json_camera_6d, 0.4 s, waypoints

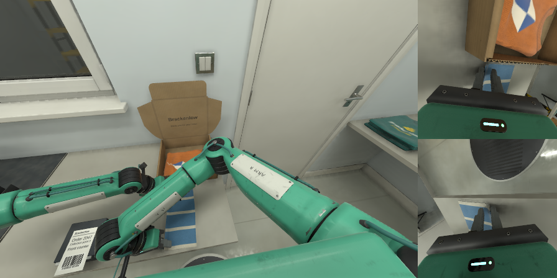R -157 384 504, 47 59 66, -87 44 23, 16. L -187 244 649, 43 47 77, 87 -44 -22, 16. Base. Camera 646, 0 -73 -68
{"right": {"position": [-0.157, 0.384, 0.504], "rotation": [0.154, 0.680, -0.717, -0.870, 0.438, 0.228], "gripper": 0.016}, "left": {"position": [-0.187, 0.244, 0.649], "rotation": [-0.233, -0.764, 0.601, 0.872, -0.438, -0.218], "gripper": 0.016}, "base": [0.000, 0.000, 0.000]}

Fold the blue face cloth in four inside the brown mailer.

{"right": {"position": [-0.171, 0.383, 0.500], "rotation": [0.154, 0.680, -0.717, -0.897, 0.400, 0.186], "gripper": 0.022}, "left": {"position": [-0.200, 0.243, 0.646], "rotation": [-0.223, -0.769, 0.599, 0.900, -0.399, -0.177], "gripper": 0.022}, "base": [0.000, 0.000, 0.000]}
